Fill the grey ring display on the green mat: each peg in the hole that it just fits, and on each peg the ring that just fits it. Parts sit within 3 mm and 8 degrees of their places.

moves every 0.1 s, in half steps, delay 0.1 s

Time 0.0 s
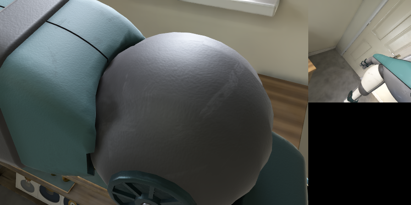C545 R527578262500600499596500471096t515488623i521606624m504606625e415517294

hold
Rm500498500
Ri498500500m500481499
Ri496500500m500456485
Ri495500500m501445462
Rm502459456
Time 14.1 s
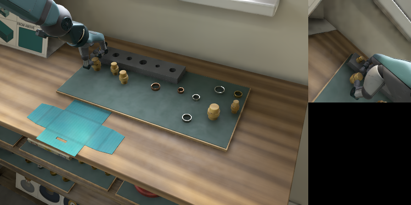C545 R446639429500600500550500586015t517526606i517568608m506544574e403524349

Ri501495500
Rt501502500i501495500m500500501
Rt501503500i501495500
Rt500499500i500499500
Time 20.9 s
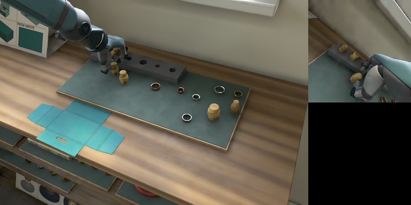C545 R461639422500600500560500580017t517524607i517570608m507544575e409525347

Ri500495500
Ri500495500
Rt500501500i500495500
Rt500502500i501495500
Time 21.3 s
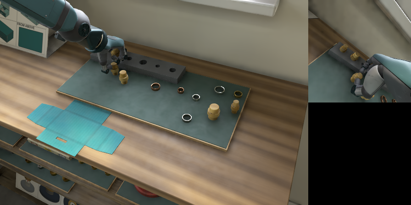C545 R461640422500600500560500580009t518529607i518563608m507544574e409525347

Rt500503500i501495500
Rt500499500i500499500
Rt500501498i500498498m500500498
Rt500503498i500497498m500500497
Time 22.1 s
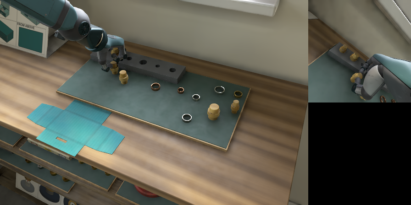C545 R461638422500600500560500580005t518532606i518560608m507544571e409525347

R522452526m500500497
R534466541
R542486550i500496498m500500497
R539500544
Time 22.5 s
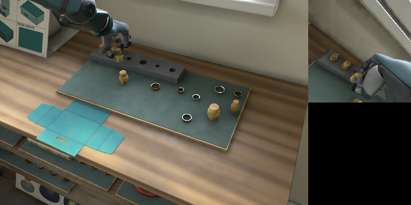C545 R465631427500600500560500580005t518532606i518560608m507544567e409525346

R528506532500502500500
R516508517
R506510507
R500506500
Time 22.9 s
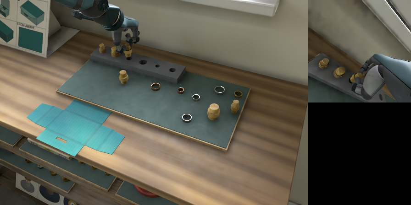C545 R471632434500600500561500579005t518532606i518560608m507544565e413530351

hold
hold
hold
R502506500
R502510500
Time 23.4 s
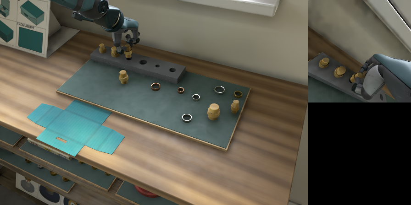C545 R471633434500600500561500579005t518532606i518560608m507544565e413530351

R500512500
R500512500
R500510500
R500506500
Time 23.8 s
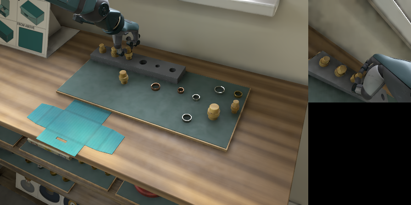C545 R472635434500600500561500579005t518532606i518560608m507544565e413531352

hold
hold
hold
R500504500
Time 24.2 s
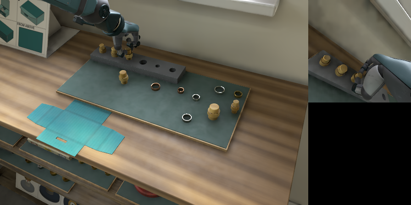C545 R472635434500600500561500579005t518532606i518560608m507544565e413531352

R500510500
R500512498t499501499i501495497m500501499
R500510498500500500500
R500508500
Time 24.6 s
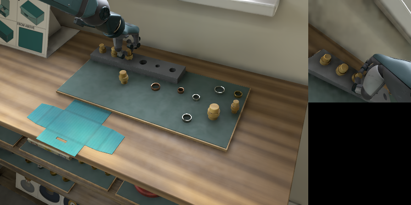C545 R472637434500600500561500579005t518532606i518560608m507544565e414532353

R500506500
hold
hold
Ri501496499
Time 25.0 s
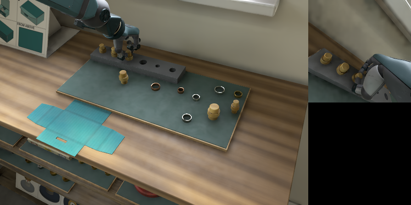C545 R472638434500600500561500579006t518532606i518560608m507545564e414532353

R500498500t500501500i500499500
R499486496t500499500i500501500
R497474488t500496500i500503499
R494466464500504500500t499494500i499505499
R490468439500506500500t499492499i499510499m500499504
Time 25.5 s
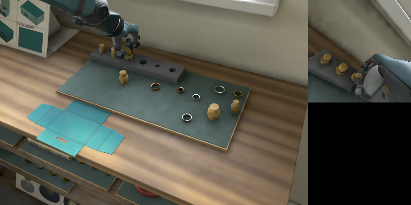C545 R471635433500600500561500579010t518529606i518562607m507545564e413531352

R490478420500508500500t499495500i499508500m500499507
R490492414500508500500i500504500m500499507
R493504428498508500500i500500501m500500505
R496508448498506500500m500500503
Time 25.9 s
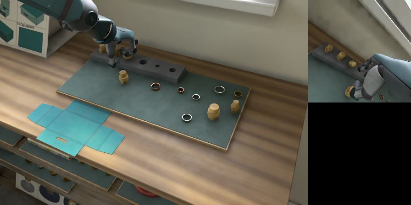C545 R469631417501600501566499576019t517523606i517571607m507544571e409523342

R499510471
R501510487
R501506498m500500501
hold
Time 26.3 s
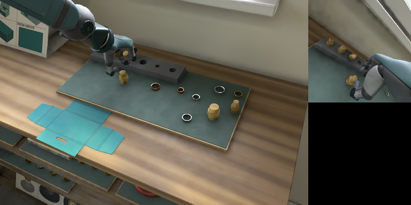C545 R469633411500600500567500574019t517523606i517570608m507544573e408521339

hold
R502514501
R502526501
R502528501
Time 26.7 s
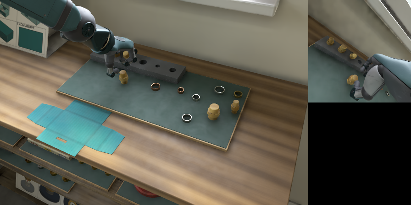C545 R469635412500600500567500574019t517523606i517570608m507544574e409521340

R500520500
R500514500
R500510500
hold
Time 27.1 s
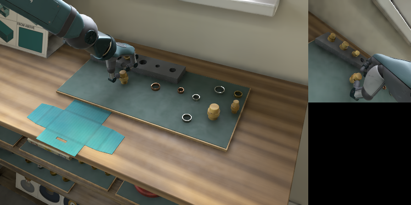C545 R469639412500600500567500574019t517523606i517570608m507544574e411523342

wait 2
R498500500t500505500i500495500
hold
Rt501504500i501495500
Rt501502500i501495500
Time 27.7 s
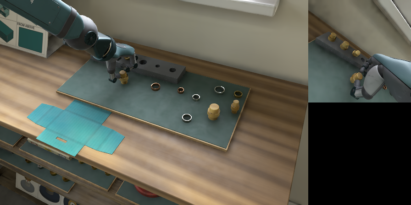C545 R469639412500600500567500574014t517526606i517566608m507544574e411524342

Ri501495500
Rt500502500i500495500
Rt500503500i500495500
Rt500500499i500499499
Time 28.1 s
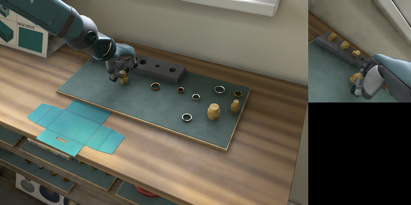C545 R469639412500600500567500574009t518529607i518561608m507544574e411523342

R500502500t500502499i501497498m500500498
Rt500503498m500500497
Rt500504499i500496498m500500497
Ri500496498m500500497
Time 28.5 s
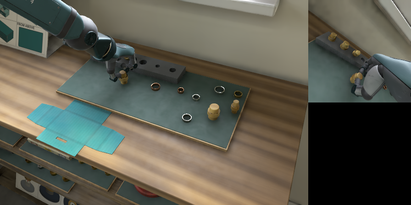C545 R469640412500600500567500574007t518530606i518560608m507544572e411524342

R502492500m500500497
R504476501m500500497
R524460505500504500500i501495498m500500497
R551450509500508500500
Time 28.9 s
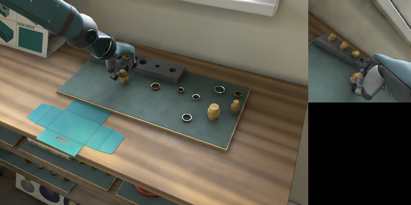C545 R469637412500600500567500574007t518531607i518561608m507544569e410523342

R581460512500510500500m500500497
R600478516500512500500
R611494517500512500500
R611500519500510500500
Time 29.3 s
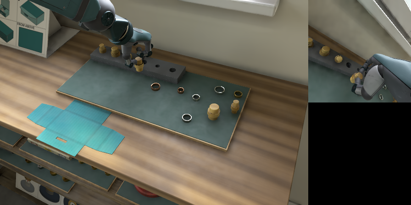C545 R484630415500600500572500570006t518531607i518561608m507544565e415525342

R598502514500508498500
R572506510500506498500
R544510504501504498500
R519512502
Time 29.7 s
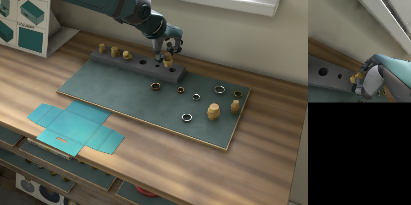C545 R503630418499600499576501565006t518531607i518561608m507544565e425535346

R504510499
hold
hold
hold
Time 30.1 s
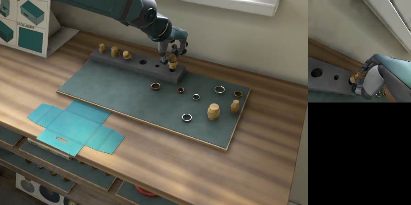C545 R505632418500600500576500565006t518531607i518561608m507544565e427537347

R498506499
R497512497
R497514497
R497512497
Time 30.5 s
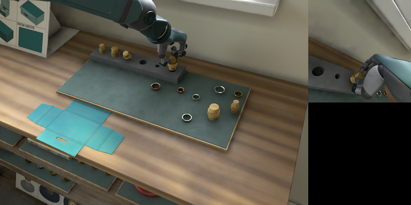C545 R505634418500600500576500565006t518531607i518561608m507544565e427537347

R498510499
R500508500
R500508500499500502500
hold
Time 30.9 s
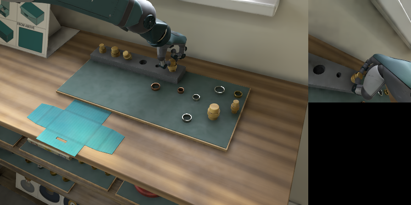C545 R505636418500600500576500565006t518531606i518561608m507544565e427537347

hold
R500502498
R500506498
R500510498
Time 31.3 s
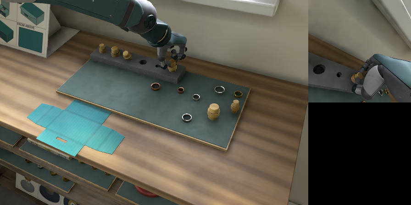C545 R505636418500600500576500565006t518531607i518561608m507544565e427538348

R500512500
R500510500
R500506500
hold
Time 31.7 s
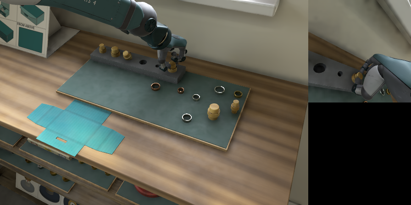C545 R505638418500600500576500565006t518531606i518561608m507544565e428538348

hold
Rt500501499i500497499
Rt500500501i500499500
Rt500498500i500502500
Rt500495501i500504500
Rt499493499i499509500m500500502
R500500500t499493499i499508499m500500506
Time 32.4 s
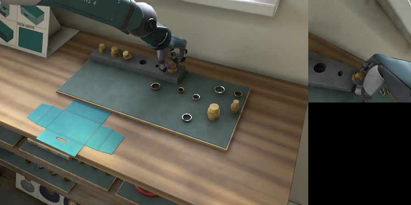C545 R505638418500600499576501565010t518529607i518564608m507544565e428539348

Rt499497499i499505499
Rt500499500m499500506
R500490500
R498476500502500500500i500499500m500500503
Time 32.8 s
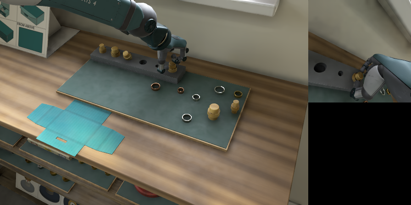C545 R505638418500600499576501565019t517523606i517571607m507544571e428539348

R488460503503500497500
R473448506509500494500m500500501
R459456510515500492500
R449476512518500490500
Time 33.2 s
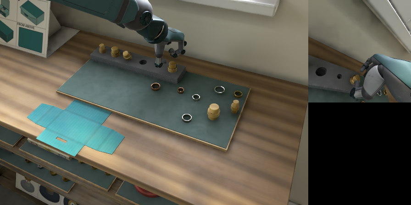C545 R502631418502600503576497564019t517523606i517570607m506543574e424534346

R444494515520500489500
R440500516521500491500
R441502518521500491500
R442504518522498491500
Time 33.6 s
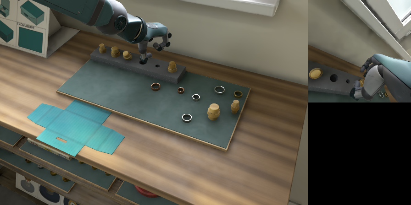C545 R493628421509599515576484563019t517523606i517570607m506543574e417527343

R442504518522498491500
R440502516523498493500
R440502516523496493500
R442502516521496493500
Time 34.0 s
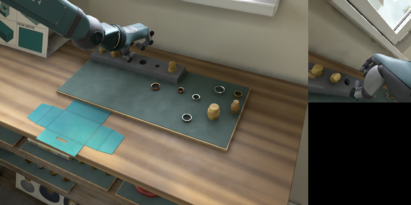C545 R480628425515593532573468560019t517523606i517570607m506543574e412525344

R450504514519496495500
R463508511516498496500
R477510507510498498500
R488512503
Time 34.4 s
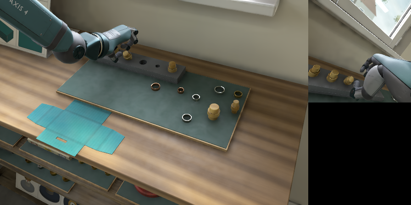C545 R470628428518587545570457556019t517523606i517570607m506543574e410525345

R496510501
hold
hold
hold
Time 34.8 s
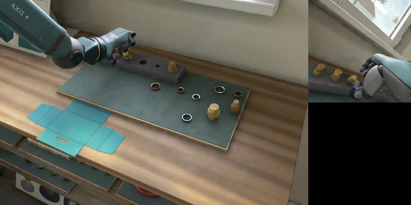C545 R469630428518587547570455556019t517523606i517570607m506543574e411526347

R504510507
R506520515
R506526517
R505522511500500500500
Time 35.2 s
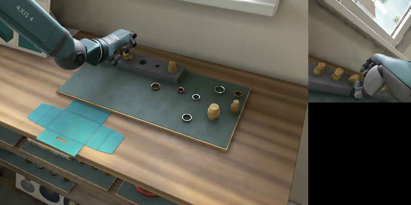C545 R470633430518587547570456556019t517523606i517570607m506543574e412527348

R504514507
R501508504
R500502502
R500500502
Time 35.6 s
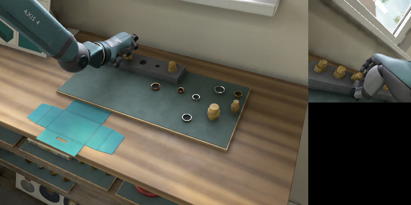C545 R470636432518587547570456556019t517523606i517570607m506543574e413530351

hold
R500500500
Rt500505500i500495500
R502496500
R502494501i500495500
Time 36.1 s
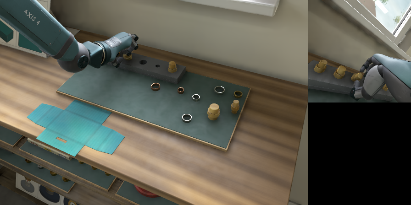C545 R470636432518587547570455556017t517524606i517569607m506543574e413530351

Ri500495500
Rt500502500i500495500
Ri501495500
Rt501503500i501495500
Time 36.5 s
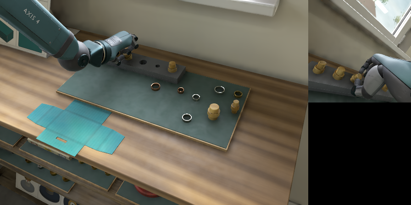C545 R471635432518587547570456556010t517529606i518563608m506543574e413530351

Rt501504500i501495500
Rt500499500i500499500
Rt500501499i500498498m500500498
Rt500502498i500497497m500500497
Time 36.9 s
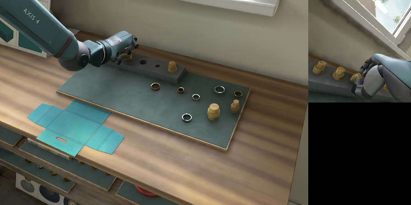C545 R471635432518587547570455556007t518530607i518560609m506543574e413530351

Rt500505498i500496498m500500497
R500496500498500500500m500500497
R500492500494498501500t500503499m500500497
R500486502486496503500t500502499m500500497
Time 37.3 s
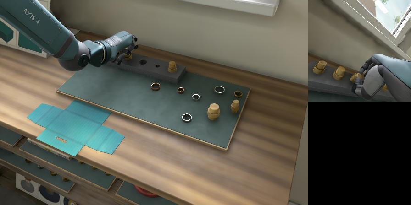C545 R471635432518587546570456556005t518531606i518560608m506543571e413530350

R501484506477494505500i501496498m500500497
R502486508469492507500
R505490511465490510500m500500497
R505494513463488511500
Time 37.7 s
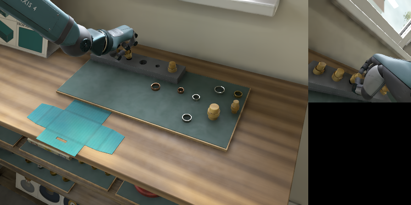C545 R471633433513593534569467565005t518532606i518560608m506544567e411527348

R505496513463486511500
R505498511466486512500
R505500511470488511500
R502500508481492507500
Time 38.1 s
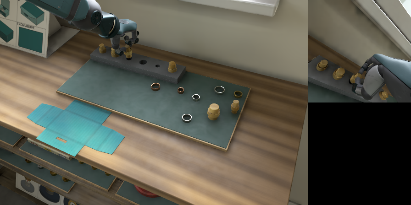C545 R471632434505599512564487575005t518532606i518560608m506544565e412528350

R501502504491496504500
hold
hold
R500500498500500500500
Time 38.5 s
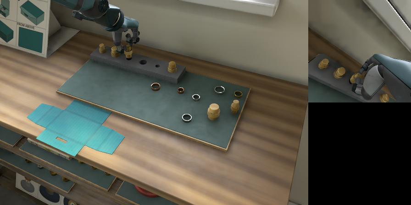C545 R471632435500600500561500579005t518532606i518560608m506544565e413530352

hold
hold
hold
R500502500
R500506500
